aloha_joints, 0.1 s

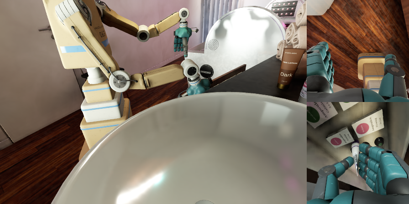R joints 26 20 76 -156 74 87, 648 -316 601, 39 9 -92, -11 99 5, 12, tips 0 -24 180, 43 13 184, 14 13 184, -14 13 184, -43 13 184. L joints 55 16 65 18 -116 100, 651 242 776, -5 0 -100, 0 -100 0, 156, tips 0 97 180, 43 -93 183, 14 -93 183, -14 -93 183, -43 -93 183. Torso joints 386. Camera 338 -1090 1125, 2 86 -50, 99 -9 -11
[0.954, 0.277, 1.126, 0.319, -2.028, 1.743, 1.00, 0.000, 0.097, 0.180, 0.043, -0.093, 0.183, 0.014, -0.093, 0.183, -0.014, -0.093, 0.183, -0.043, -0.093, 0.183, 0.455, 0.343, 1.328, -2.727, 1.295, 1.514, 0.08, 0.000, -0.024, 0.180, 0.043, 0.013, 0.184, 0.014, 0.013, 0.184, -0.014, 0.013, 0.184, -0.043, 0.013, 0.184, 0.386]

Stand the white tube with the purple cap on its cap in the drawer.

[0.954, 0.277, 1.127, 0.319, -2.028, 1.743, 1.00, 0.000, 0.097, 0.180, 0.043, -0.093, 0.183, 0.014, -0.093, 0.183, -0.014, -0.093, 0.183, -0.043, -0.093, 0.183, 0.454, 0.342, 1.324, -2.727, 1.292, 1.513, 0.09, 0.000, -0.026, 0.180, 0.043, 0.015, 0.184, 0.014, 0.015, 0.184, -0.014, 0.015, 0.184, -0.043, 0.015, 0.184, 0.386]
